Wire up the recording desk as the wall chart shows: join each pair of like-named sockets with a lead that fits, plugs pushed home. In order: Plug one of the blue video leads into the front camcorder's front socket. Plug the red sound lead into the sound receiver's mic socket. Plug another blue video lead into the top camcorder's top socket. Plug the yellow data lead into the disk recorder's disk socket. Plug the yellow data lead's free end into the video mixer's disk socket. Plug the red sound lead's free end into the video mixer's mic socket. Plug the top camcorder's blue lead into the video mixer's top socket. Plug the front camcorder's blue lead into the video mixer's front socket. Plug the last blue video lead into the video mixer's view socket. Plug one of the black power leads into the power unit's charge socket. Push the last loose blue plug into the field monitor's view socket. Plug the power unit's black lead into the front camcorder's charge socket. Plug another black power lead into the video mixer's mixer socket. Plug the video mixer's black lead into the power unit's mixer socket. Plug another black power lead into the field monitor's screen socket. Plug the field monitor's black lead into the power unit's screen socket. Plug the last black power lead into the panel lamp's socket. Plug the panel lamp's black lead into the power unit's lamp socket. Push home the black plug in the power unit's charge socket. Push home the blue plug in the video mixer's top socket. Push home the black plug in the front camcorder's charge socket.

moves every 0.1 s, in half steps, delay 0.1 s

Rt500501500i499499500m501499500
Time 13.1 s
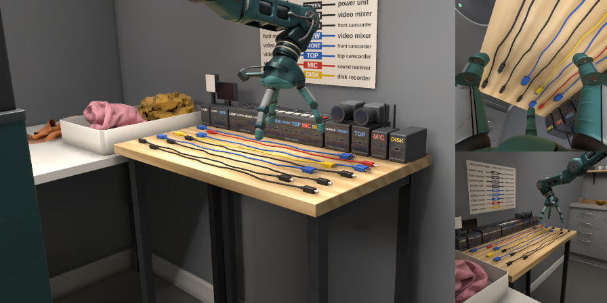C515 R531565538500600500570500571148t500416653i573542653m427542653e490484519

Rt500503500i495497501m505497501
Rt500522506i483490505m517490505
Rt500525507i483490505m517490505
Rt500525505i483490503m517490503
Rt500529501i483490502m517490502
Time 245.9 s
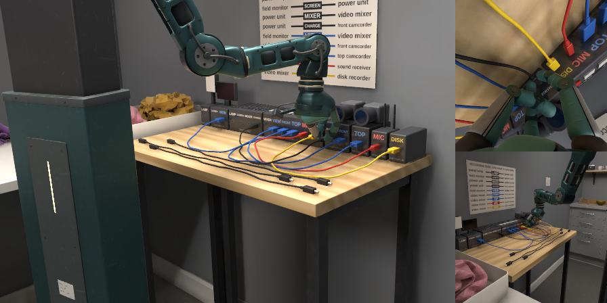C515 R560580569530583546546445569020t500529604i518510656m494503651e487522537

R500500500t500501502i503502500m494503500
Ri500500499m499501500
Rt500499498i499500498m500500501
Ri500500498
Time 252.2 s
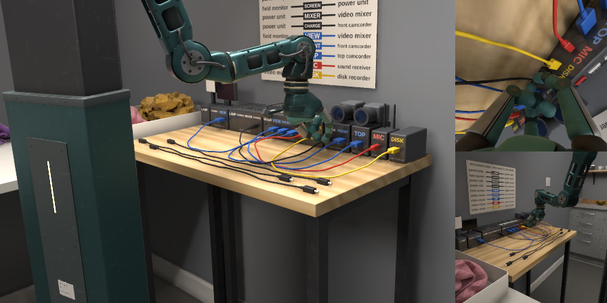C515 R556581567543582538562443554020t500528604i511506654m488507654e479525536

R471472437500542500500t500501502m502499499
R476482433501552499500t500501502
R483490434501556496500
R488496438501556496500t500499498
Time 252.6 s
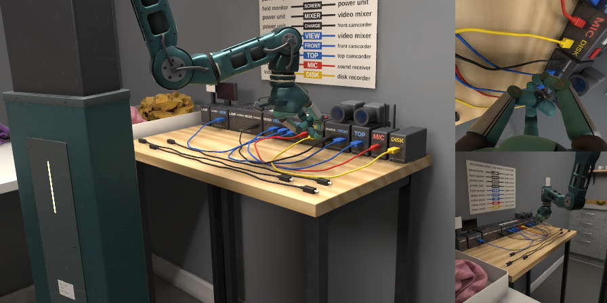C515 R550575553554581523575442531016t500529606i509505653m492505653e470528532

R491498441501556496500
R491500441500556497500
R491500444500556500500
R492502445500558503500
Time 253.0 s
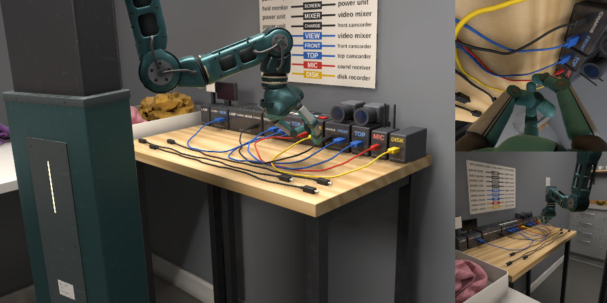C515 R548574540560580499580440499016t500529604i509505653m492505653e463529530

R494500444500558503500
R496500441500556503500t500501501
R498502436501556501500t500501502
R497506434501554501500t500501502
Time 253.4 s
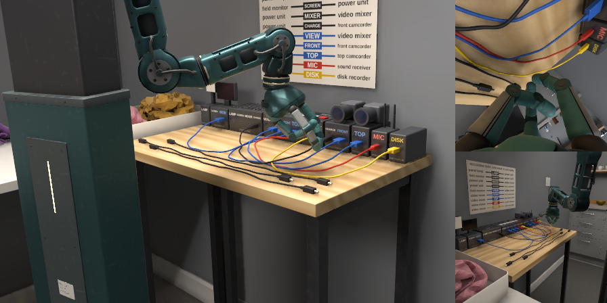C515 R547574527553581475573441465016t500529604i509505653m492505652e464529529

R496510435500550503500
R495516442500542503500t500499498
R496524454500534500500
R497528473500522500500
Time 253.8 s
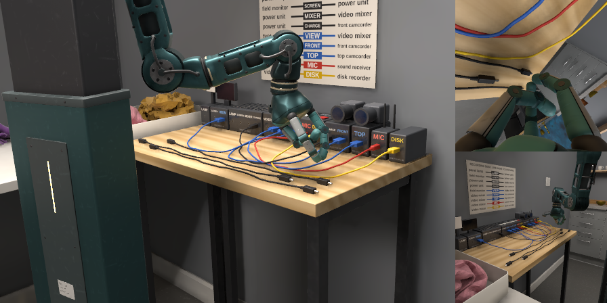C515 R545577513541582460558443442016t500529605i509505653m492505652e467528528

R499528492500510500500
R500518500
Rt500500501
R500500500500500500500t500501501
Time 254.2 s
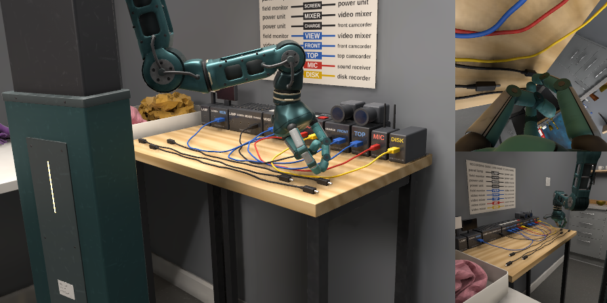C515 R545582511537582457554443438016t500528604i509505653m492505653e467528527

Rt500501502
Rt500501502i506504500m493504500
hold
Rt500499498
hold
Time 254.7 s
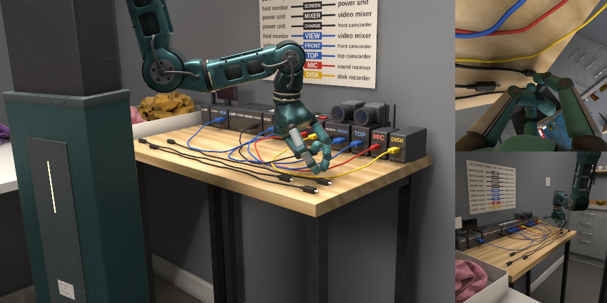C515 R545582511537582457554443438022t500530606i513507652m487507652e467528527

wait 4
Rt500501501
Rt500501502
Rt500501502
Rt500500502
Rt500500501
R500502500
R501512501
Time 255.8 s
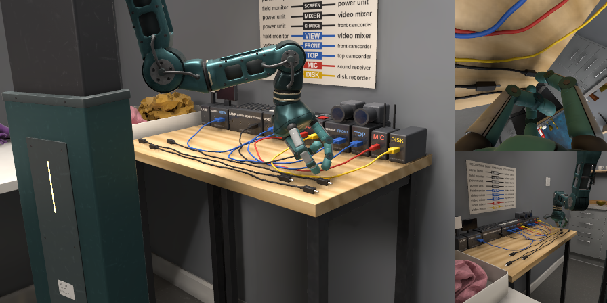C515 R545582511537582457554443438026t500529606i515509653m485509653e467528527

R501522501500502500500
R500526503
R500522503
R500514500
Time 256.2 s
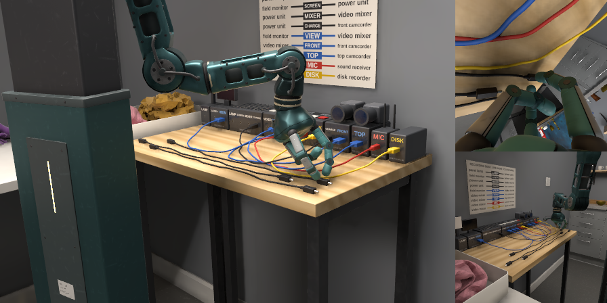C515 R545586511537582456553443437026t500529607i515509653m485509653e467528528

hold
R500502500
hold
hold
hold
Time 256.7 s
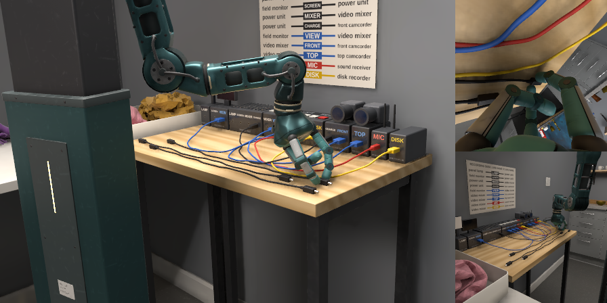C515 R545588511537582456553443437026t500530606i515509653m485509653e467528528

Ri494496500m507496500
hold
Rm506497500
Ri493496498m507496498
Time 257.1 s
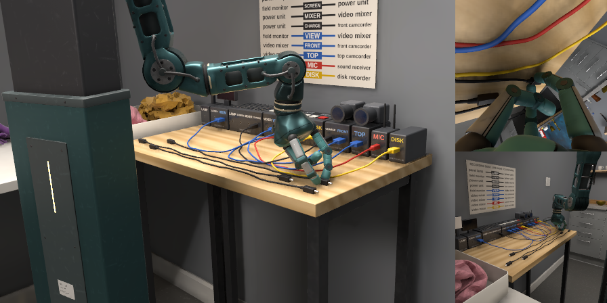C515 R545588511537582456553443437022t500530606i513507654m487507654e467528528

Ri490494496m510494496
Ri488493495m512493495
Ri487492493m513492493
Ri485491492m515491492
Ri485491491m515491491
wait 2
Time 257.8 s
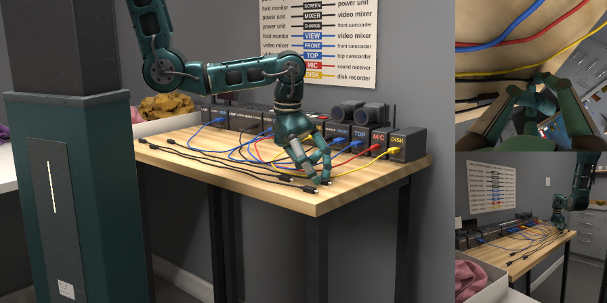C515 R545587511537582456553443437021t500530606i512507654m488507654e467528528

R497482500500498500500
R493462505500496500500
R480448528500486500500
R464450559499476501500
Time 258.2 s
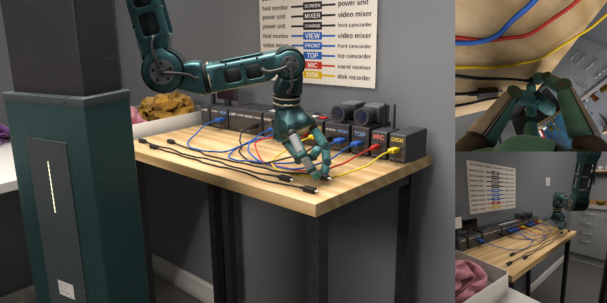C515 R545584511538582457554443438020t500529607i511507654m488507654e466529528

R444464584499466501500
R430482601500456500500
R426494608500450500500
R427498609499446499500
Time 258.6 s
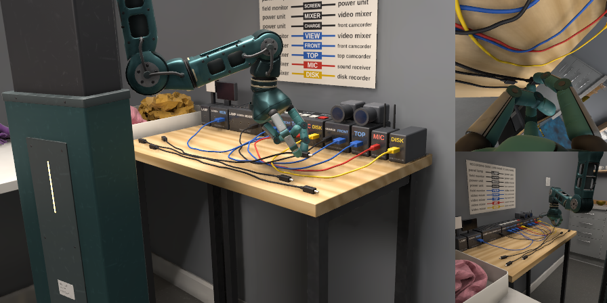C515 R534576528547582467567442453020t500530606i511507654m488507654e455530528

R430500609500444497500
R431500608500442500500
R434500605501442501500
R434500605501440501500
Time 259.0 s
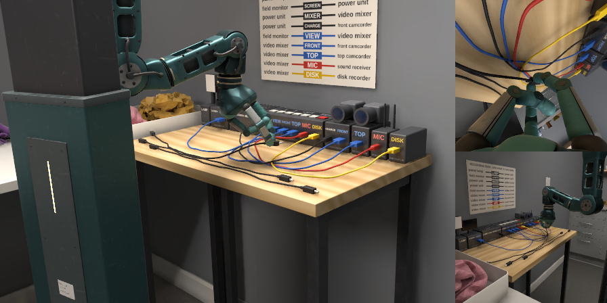C515 R520575551557581487579441483020t500529607i511507654m488507654e444529523

R432500608501440501500
R432500610501440501500
R440500613501442501500
R457502609501444501500
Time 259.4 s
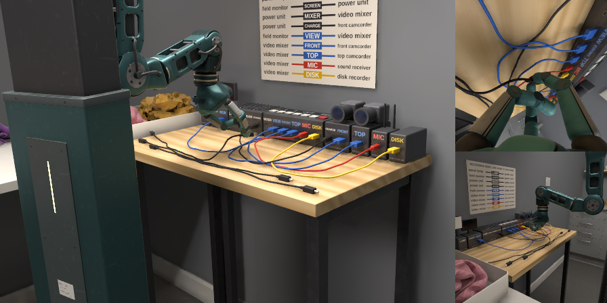C515 R505575575557581512579441518020t500530606i511507654m488507654e446529520

R504510605501450501500
R548518596500456503500
R569520579498464506500
R565516560498474506500
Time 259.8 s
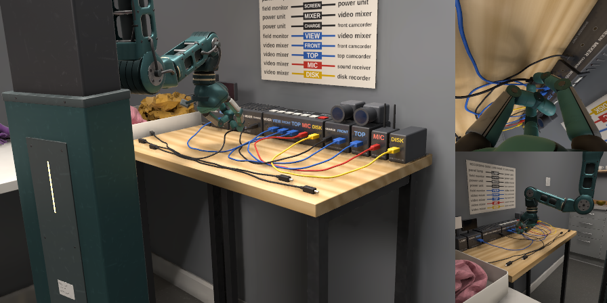C515 R505577597549581531568442545020t500529607i511507654m488507654e454530531

R551512542499484501500
R534508530500492500500
R521504519
R513500512
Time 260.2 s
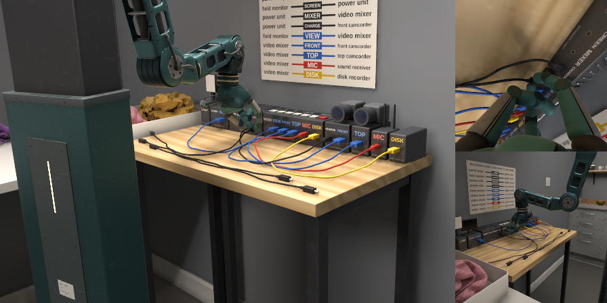C515 R516580607542583537562444555020t500530606i511507654m488507654e463528543

R506500505
hold
hold
hold
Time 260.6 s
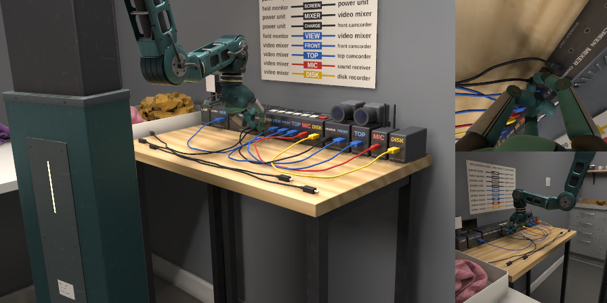C515 R517580609542583537562444555020t500530606i511507654m488507654e465527544

R501500501501500499500
R504500504503498497500
R509500505
R509500505501500499500
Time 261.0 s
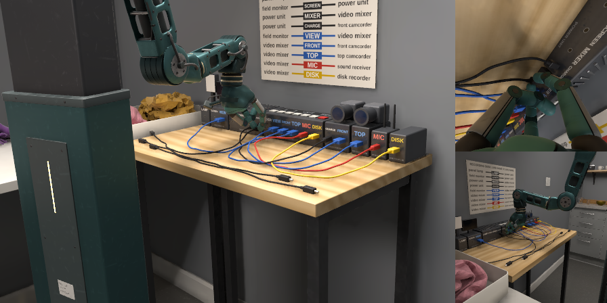C515 R518580609543582538561443555020t500529607i511507654m488507654e465527544

R506500505
hold
hold
hold
R501500501499500501500
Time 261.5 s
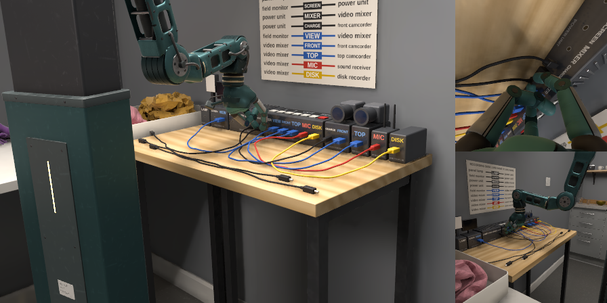C515 R519580610543582538561442554020t500530606i511507654m488507654e465527545

R503500503499502501500
R504500504
R506500505
R505500507
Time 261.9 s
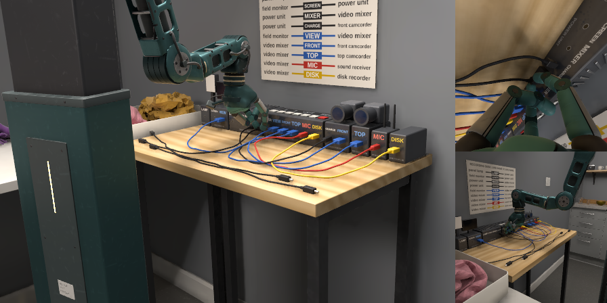C515 R519580611543582537562443554020t500529607i511507654m488507654e466527546

R503500508
R506502505
R509502502
hold
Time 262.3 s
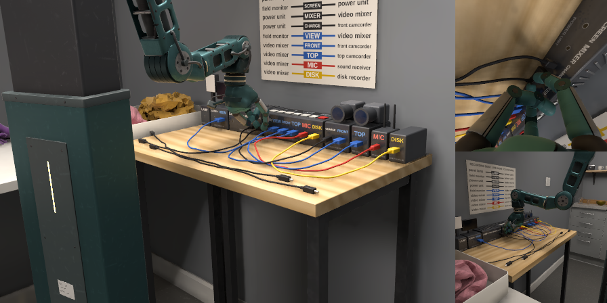C515 R520581611543582537562443554020t500530606i511507654m489507654e467526547

R503498505500500500500
Ri496498497m505497497
Ri494496496m507496496
Ri492495494m509495494
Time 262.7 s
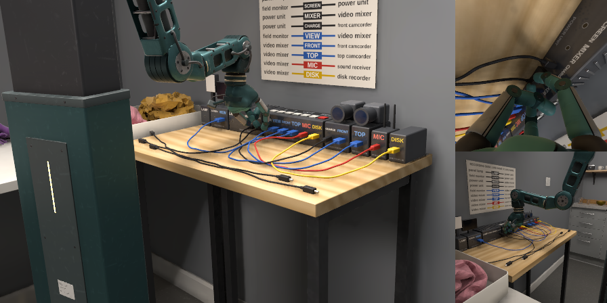C515 R520580612543582537562443554021t500530606i512507654m488507654e467526547

Ri488493493m511494493
Rt500500497i496498496m503498496
Rt500499497i499499497m500500497
Ri502501499m497502499
